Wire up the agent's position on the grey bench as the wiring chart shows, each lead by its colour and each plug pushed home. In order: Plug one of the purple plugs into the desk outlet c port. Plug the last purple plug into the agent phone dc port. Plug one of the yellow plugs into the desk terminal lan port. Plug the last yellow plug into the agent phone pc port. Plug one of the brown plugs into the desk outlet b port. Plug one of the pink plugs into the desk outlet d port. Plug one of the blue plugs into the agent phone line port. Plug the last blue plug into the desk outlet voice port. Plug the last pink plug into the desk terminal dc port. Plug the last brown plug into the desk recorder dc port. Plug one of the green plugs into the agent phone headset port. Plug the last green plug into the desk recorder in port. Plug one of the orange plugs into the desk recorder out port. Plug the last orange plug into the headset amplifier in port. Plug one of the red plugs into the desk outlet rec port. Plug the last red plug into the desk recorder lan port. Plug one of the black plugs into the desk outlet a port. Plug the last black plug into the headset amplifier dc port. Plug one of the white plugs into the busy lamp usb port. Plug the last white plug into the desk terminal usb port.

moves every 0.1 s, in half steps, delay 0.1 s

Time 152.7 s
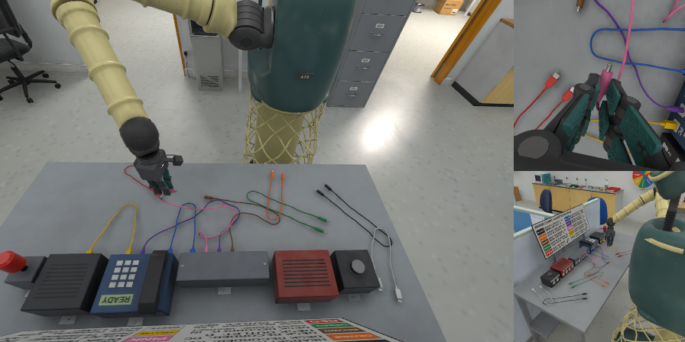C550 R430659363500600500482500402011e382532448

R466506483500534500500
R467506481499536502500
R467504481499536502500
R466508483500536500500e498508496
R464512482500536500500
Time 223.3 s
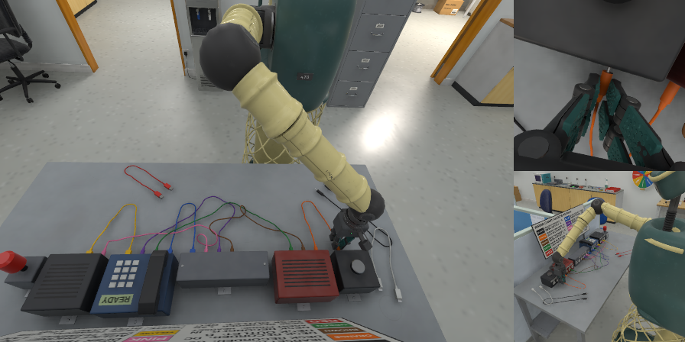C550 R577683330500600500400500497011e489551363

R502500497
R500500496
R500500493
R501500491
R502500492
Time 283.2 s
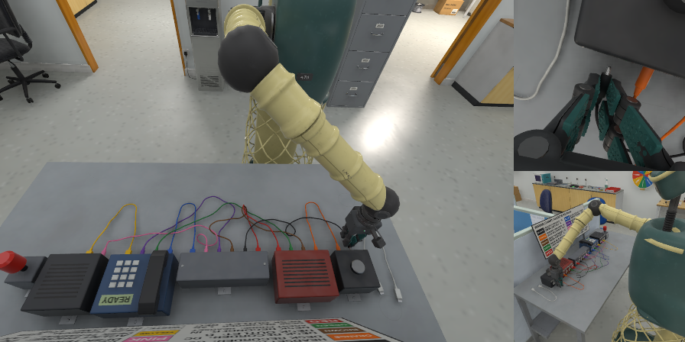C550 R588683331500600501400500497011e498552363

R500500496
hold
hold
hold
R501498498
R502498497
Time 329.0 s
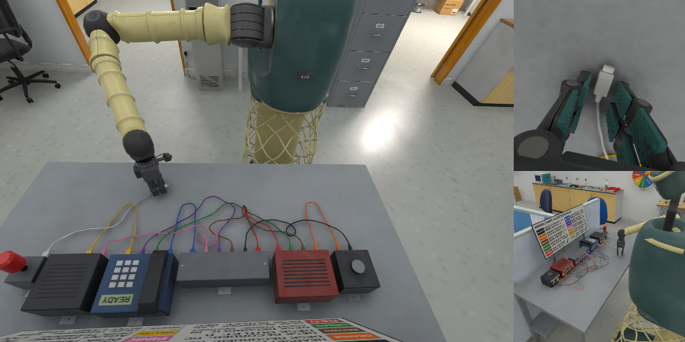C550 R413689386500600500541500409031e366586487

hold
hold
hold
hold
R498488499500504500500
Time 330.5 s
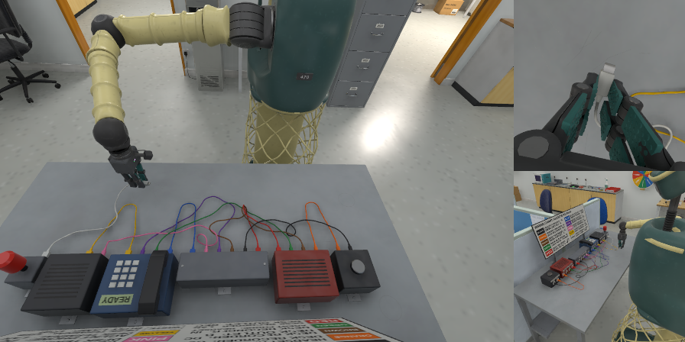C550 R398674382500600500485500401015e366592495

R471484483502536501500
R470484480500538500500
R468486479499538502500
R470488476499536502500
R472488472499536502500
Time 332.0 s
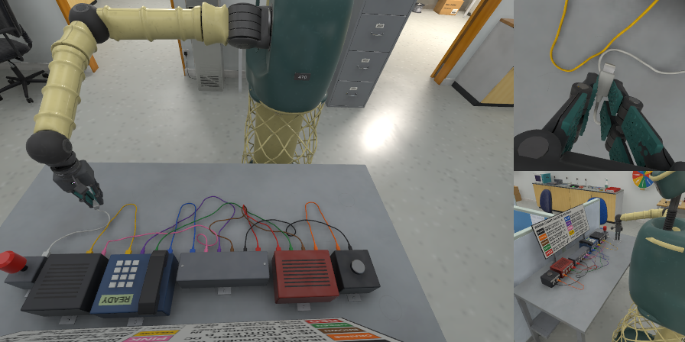C550 R373669356501600500407501464015e367575471

R486514436499532502500
R491518437499528502500
R494518434499526502500e524480415
R496518435499524502500
R499526442499518502500
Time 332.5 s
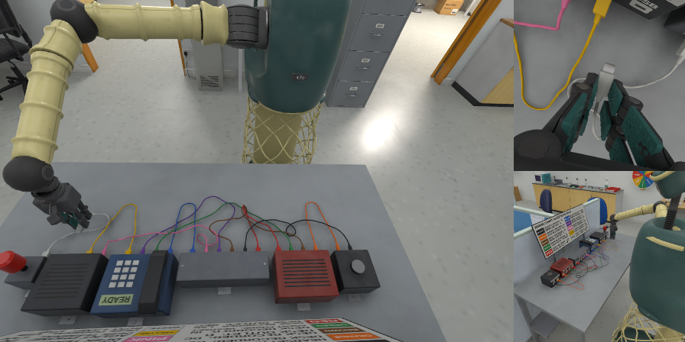C550 R369674338500600501400500490015e373566448

R503534446497512501500
R506538457497508501500
R505534464499504502500
R504522470
R501510478
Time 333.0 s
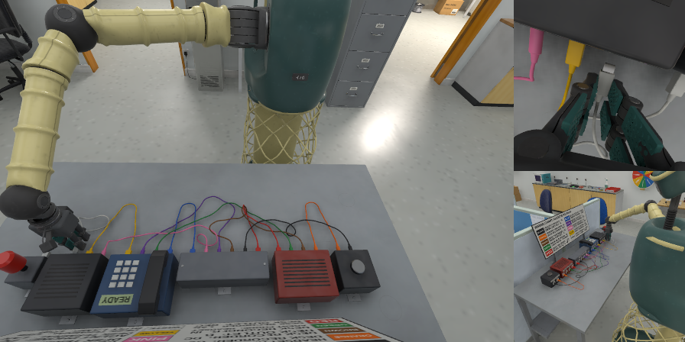C550 R369683326500600500400500497015e380566432

R500504488
hold
hold
hold
hold
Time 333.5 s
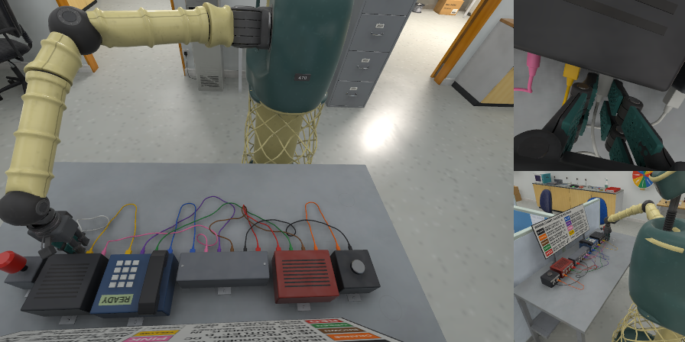C550 R370683324499600500400499497015e381567430

hold
hold
R496502502
R492504502
R492504502
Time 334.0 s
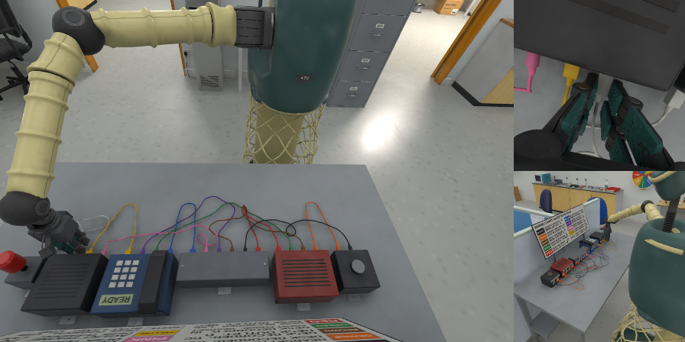C550 R369683324500600500400500497015e381568429

hold
hold
hold
hold
R508494502
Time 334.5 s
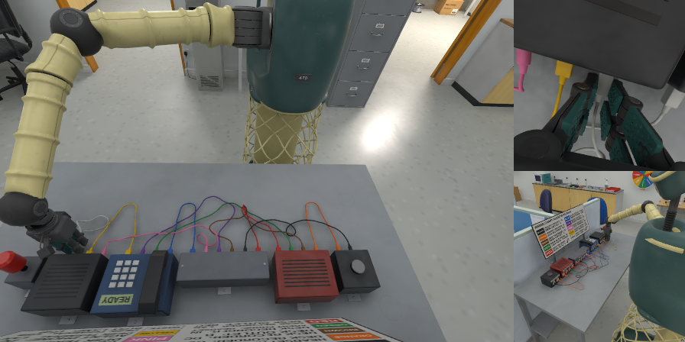C550 R368684324500600500400500497015e381568430

hold
R508494502
R508494502
hold
hold
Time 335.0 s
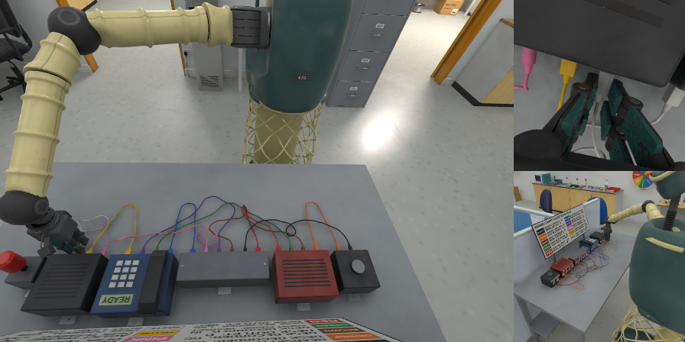C550 R369683325500600500400500497015e381567430

hold
hold
hold
R502498501
R504498500e497514501
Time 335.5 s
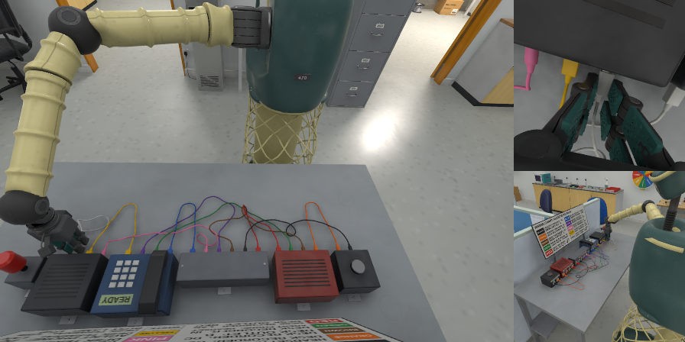C550 R369683325500600500400500497015e381567430

R504498500
hold
hold
hold
R499502502
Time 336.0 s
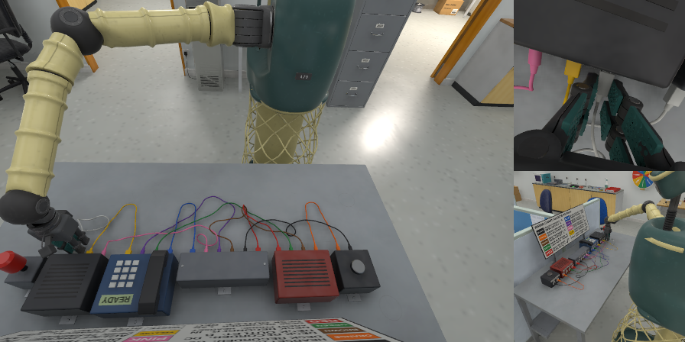C550 R370682324500600500400500497015e381568431

R496502502
R496502502
R496502502
R497500501
hold
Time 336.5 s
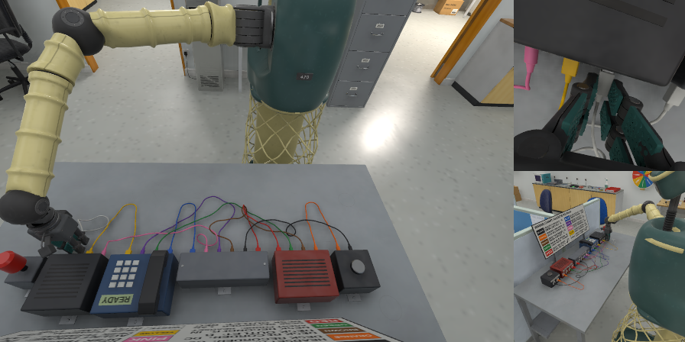C550 R369683325500600500400500497015e381569431

hold
hold
hold
hold
R503496499
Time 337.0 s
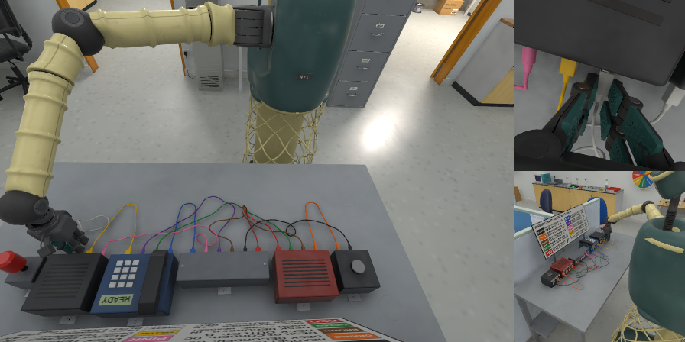C550 R368683325500600500400500497015e381569430

hold
hold
R503496502
hold
hold
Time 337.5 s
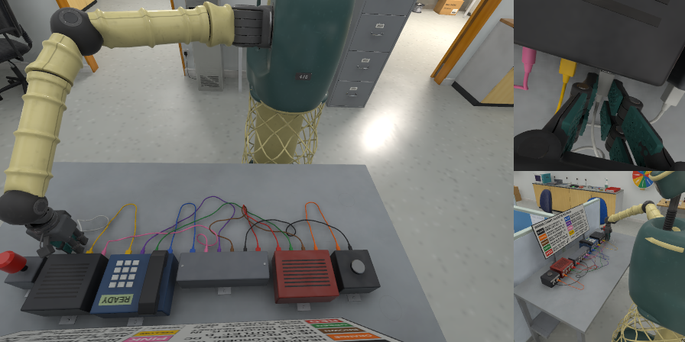C550 R368683325500600500400500497015e380568431

R504498500
R505498499
R505498496
R505498496
R503498495
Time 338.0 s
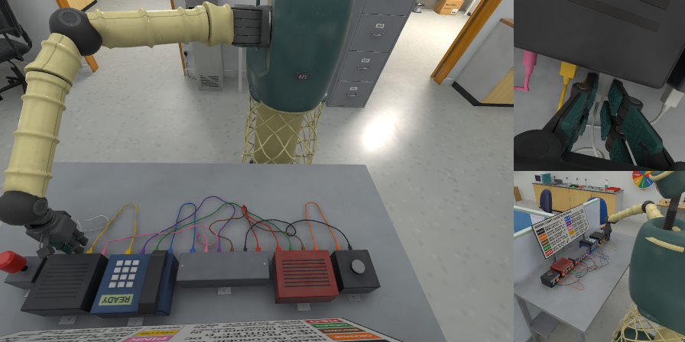C550 R369683324500600500400500497015e381568430

R502498497
R503498495
R504498493
R504498493
R506498494498500499500
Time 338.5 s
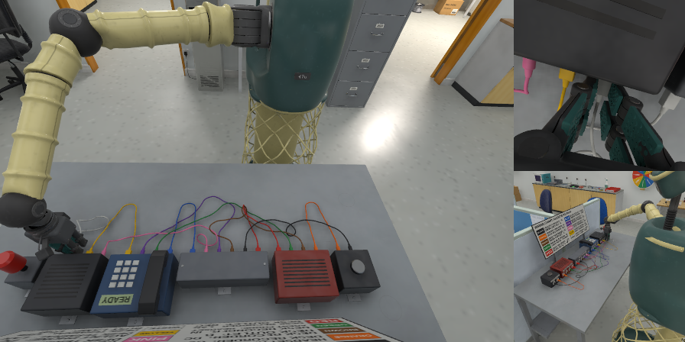C550 R368683323500600501400500497015e382568429

hold
R505498496
hold
R506498494
R505498491
R506498490
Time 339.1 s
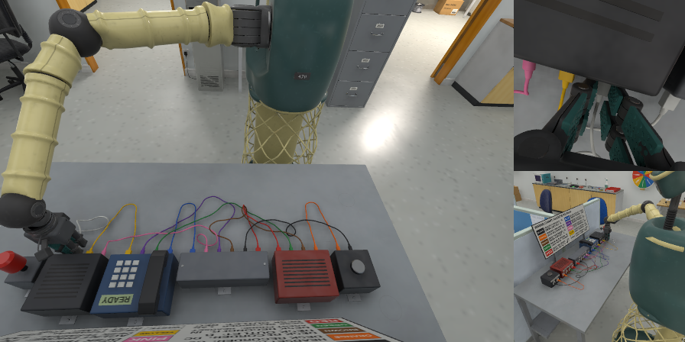C550 R368683323500600501400500497015e382568428

R505498487
R506496485
R505496487
R505496487
R505496484
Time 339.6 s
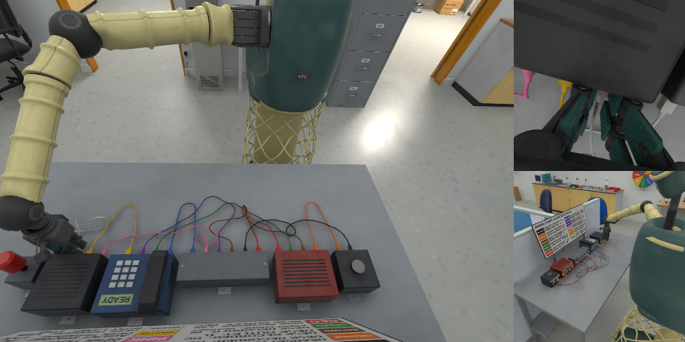C550 R368683321500600502400500497015e383568426

hold
hold
R502496492
R502496497496500500514
R504496498496500500512
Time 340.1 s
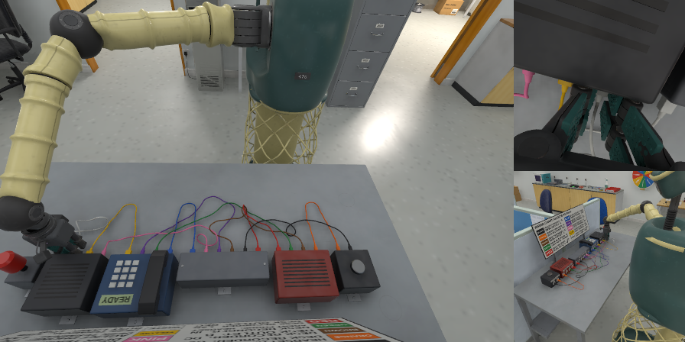C550 R369683321500600502400500497015e383568427

hold
R502496497
hold
R503496499
hold
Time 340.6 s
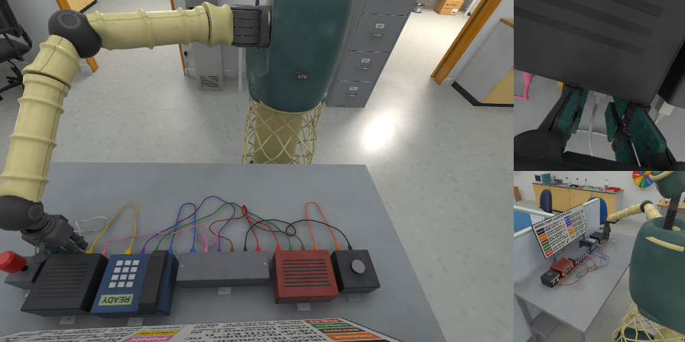C550 R368682321500600500400500497027e382568427

hold
hold
hold
hold
hold
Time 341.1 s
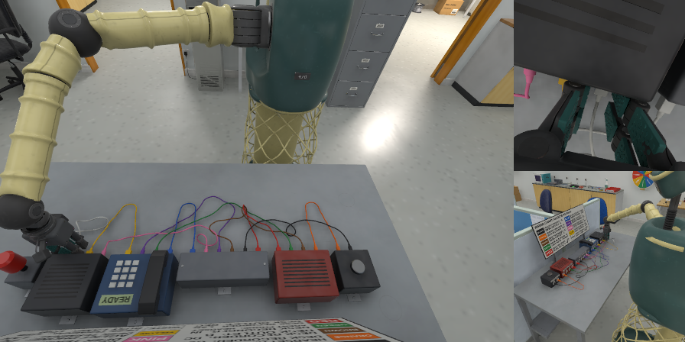C550 R369682321500600500400500497027e382568428

R502502501
R500504500
hold
hold
hold
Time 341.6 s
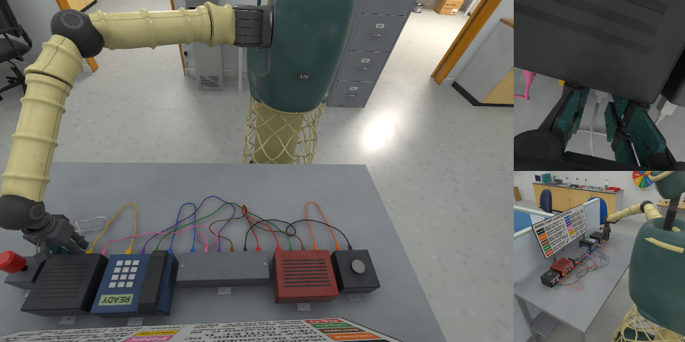C550 R369682321500600500400500497027e382568427

R499484506
R499468513500500500505
R502452524
R509444533500498500500e477484551
R513438540502496501500
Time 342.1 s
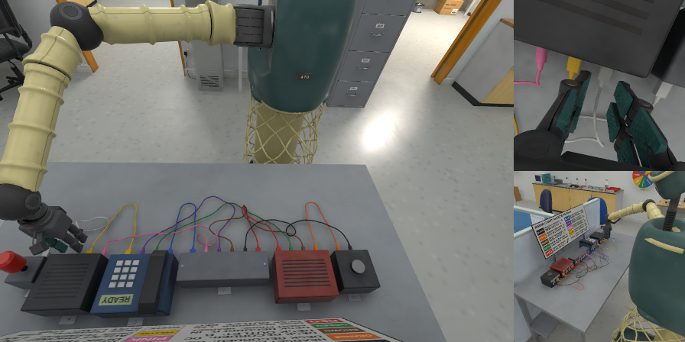C550 R369673326500600500400500497032e379565435

R515438546502496501505
R518442552501496498500
R522448557501496498505
R526456559500494500500e474520575
R530464559502494501504
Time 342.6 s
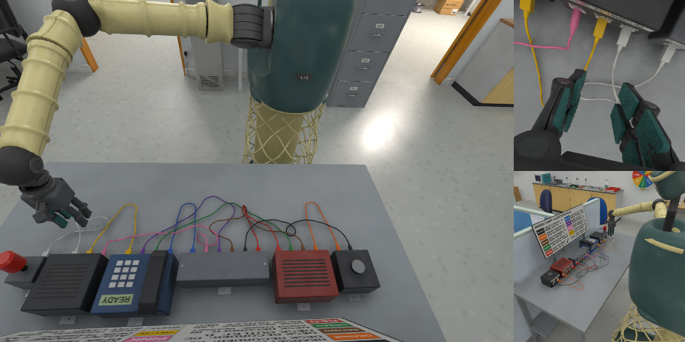C550 R374659340500600499400500492043e371565455

R531466562503494499500
R533460563503494499505
R533460563503494499500
R533462559501494498504
R532466556503494499500e492544558
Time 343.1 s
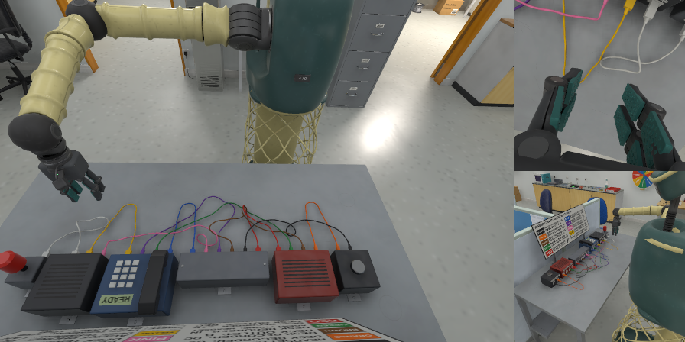C550 R380649356500600499401500487059e366577475

R532470551502496501500
R530474540502496501500
R524482530
R514488515
R509496505501500498505
